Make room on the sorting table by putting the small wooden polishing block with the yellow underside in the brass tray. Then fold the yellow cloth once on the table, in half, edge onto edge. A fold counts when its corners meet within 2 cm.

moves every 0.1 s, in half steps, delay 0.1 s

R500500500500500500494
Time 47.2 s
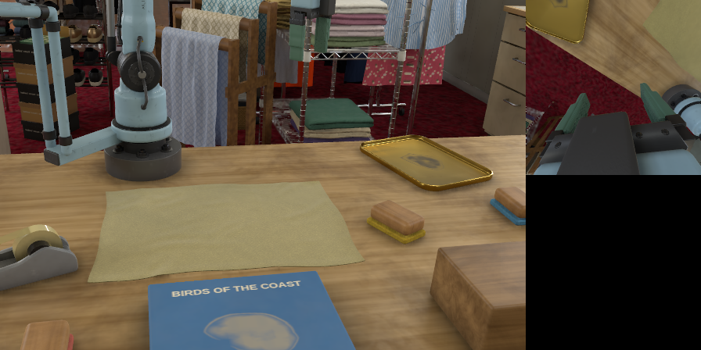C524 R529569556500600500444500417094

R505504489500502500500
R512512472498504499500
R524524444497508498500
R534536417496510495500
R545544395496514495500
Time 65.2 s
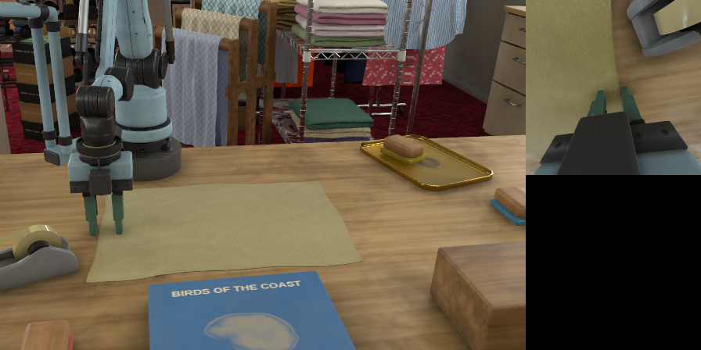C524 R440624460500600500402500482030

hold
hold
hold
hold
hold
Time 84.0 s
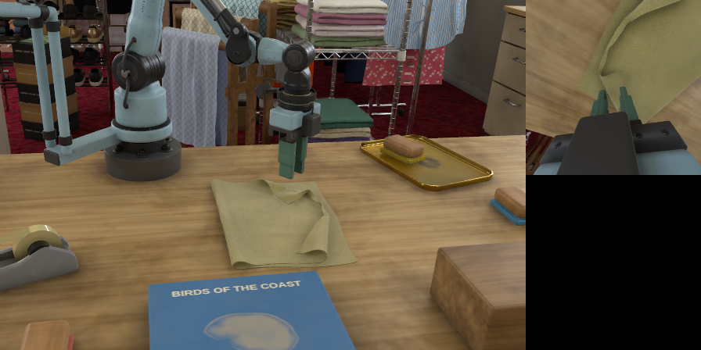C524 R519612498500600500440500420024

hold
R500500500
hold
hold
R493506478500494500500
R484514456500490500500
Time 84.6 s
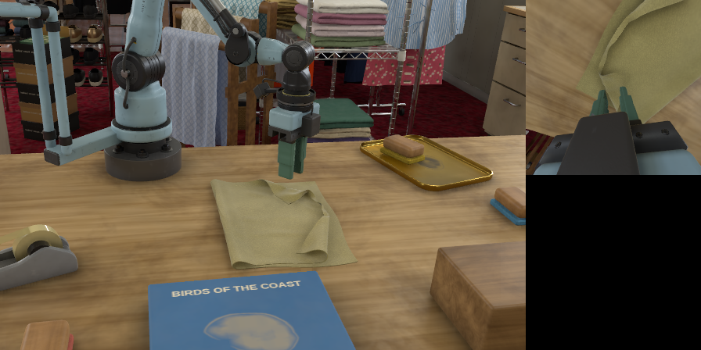C524 R519612498500600500441500419024

R478522439500486500500
R478528439500484500500
R483536457
R492542480
R506532509
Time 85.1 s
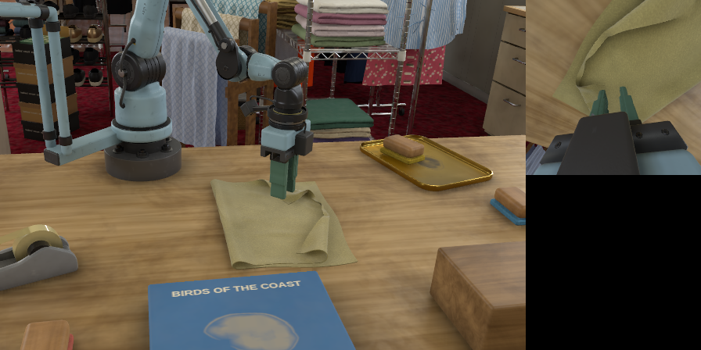C524 R514618486500600501450501414024

R519516530
R524504543
R526502547
R526500547
R527500545
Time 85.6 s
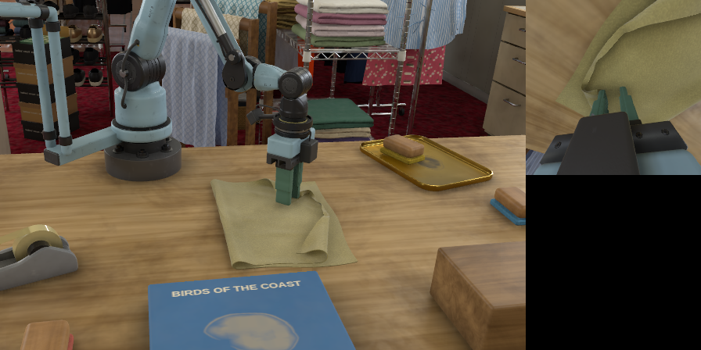C524 R518622493500600500450500414024

R527500545
R527500545
R526500547
R526500547
R526500547
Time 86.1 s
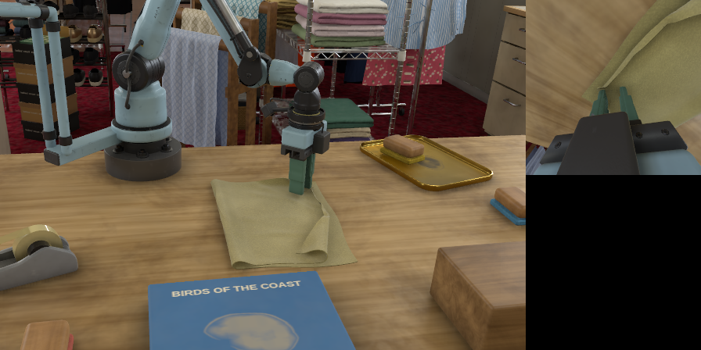C524 R525622504500600500450500414024

R527500545
R526498544
R525490541
R523468527
R518446510
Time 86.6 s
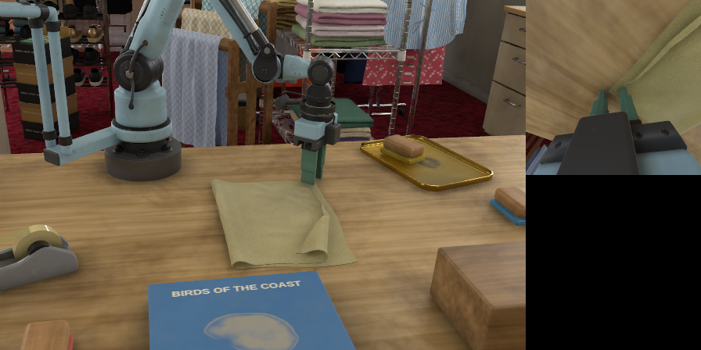C524 R531622515500600500450500414024

R512434486
R509434470
R504444462
R502460465
R501478477
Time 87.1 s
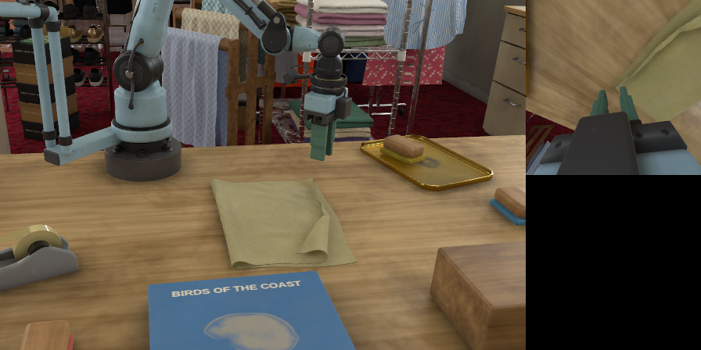C524 R534607512500600500450500414024

R501490488
hold
hold
hold
R492504480498514499500
R484508456500530500500
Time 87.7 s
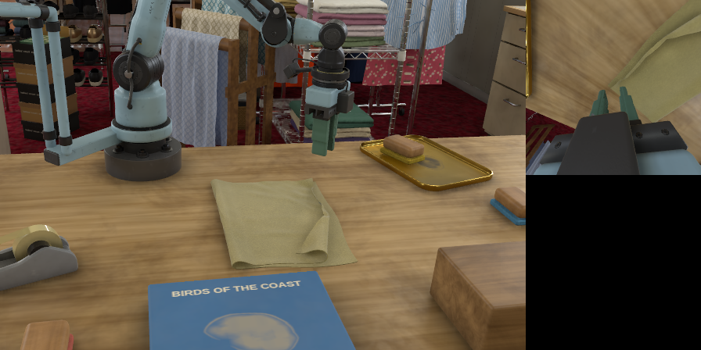C524 R534604509500600500450500414024

R471514425500548500500
R465518406500562500500
R459520393499570502500
R457520389499574502500
R458520387499576502500
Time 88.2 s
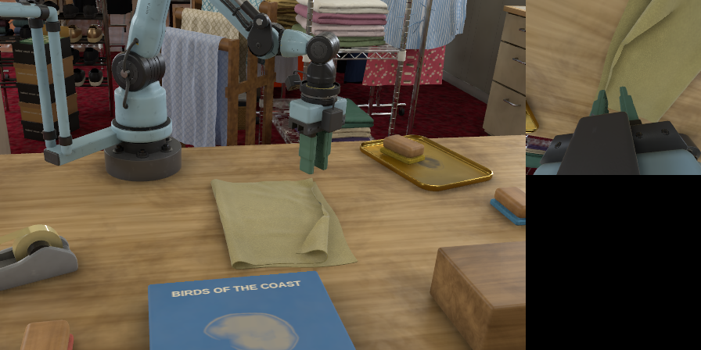C524 R528608490500600500419500442024

R456522386500576500500
R457522389500574500500
R459522393497572501500
R468524411497556501500
R479530435497538501500
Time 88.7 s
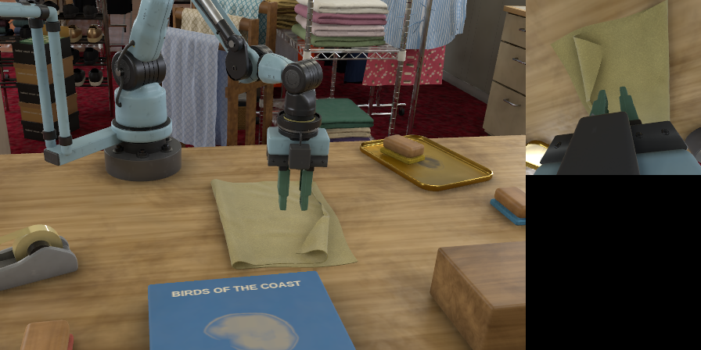C524 R518612465500600501400500496024

R489538456500518500500
R498544467
R518532476500500500500
R540516484
R551504489
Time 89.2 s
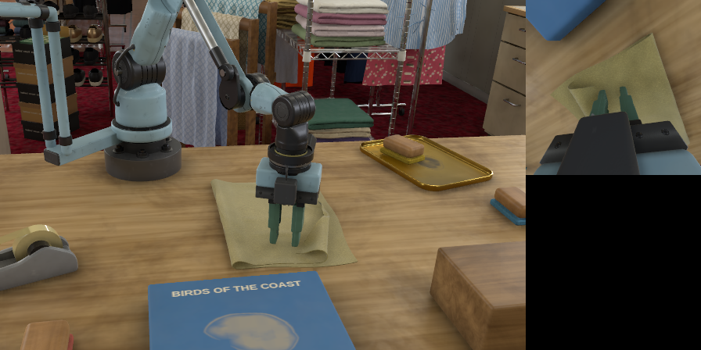C524 R515622451500600501402500519024

R554500491
R554500491
R556500489
R554500488
R553500490
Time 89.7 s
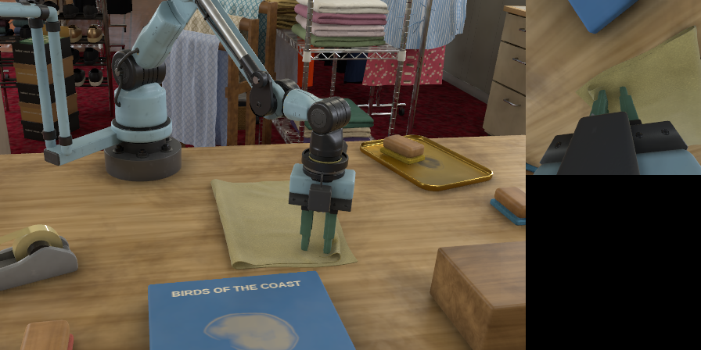C524 R527622449499600501402499519024

R554500491
R553500490
R554500488
R554498488
R550490490
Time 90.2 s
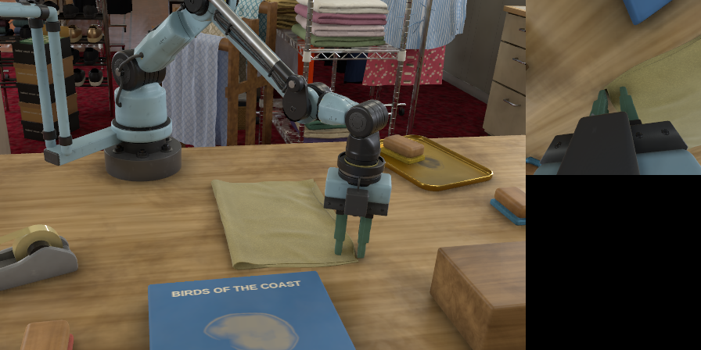C524 R541622446499600501402499519024

R543478493
R525456495
R503436495
R473430494
R452438492
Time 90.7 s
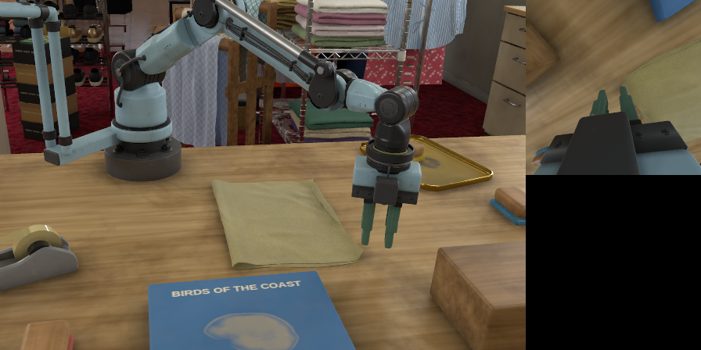C524 R550614444499600501402499519024

R447452493
R457464495
R472478495
hold
R496498499
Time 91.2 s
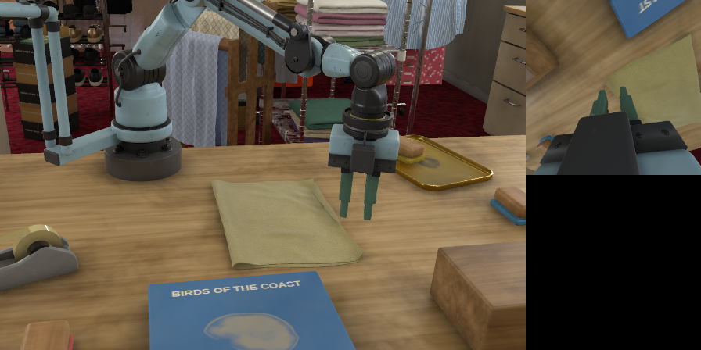C524 R539603443500600500402500519024

hold
R500500500
hold
hold
R493506517500514500540
R484512535500530500500
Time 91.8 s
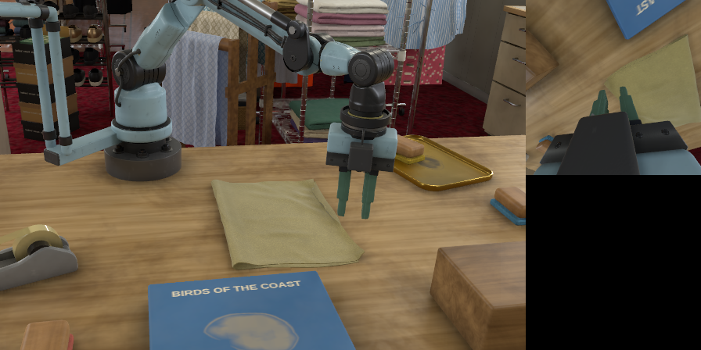C524 R539603443500600500402500519024

R474518557500550500500
R469522571500562500500
R464526582500570500500
R462528585500574500500
R461528587502576501500
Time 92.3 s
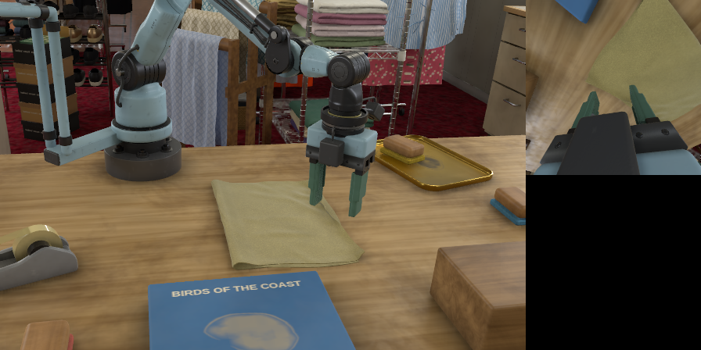C524 R533607456500600500418500557064

R462528585502574501500
R463526583502572501500
R466528579500568500500
R475530562500554500500
R486534546502534501500
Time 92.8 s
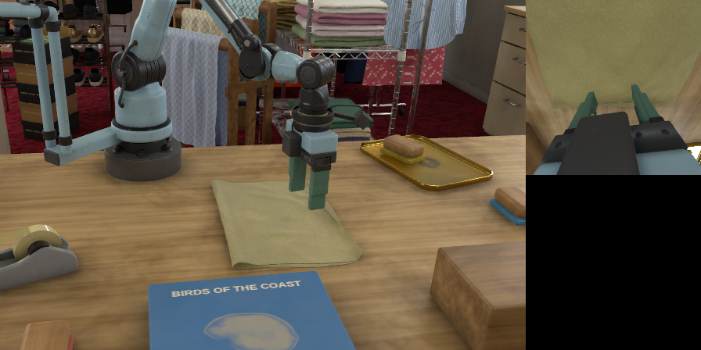C524 R524614477500600500466500594064

R500536532502516501500
R511536522
R524522514
R532508510
R538500509
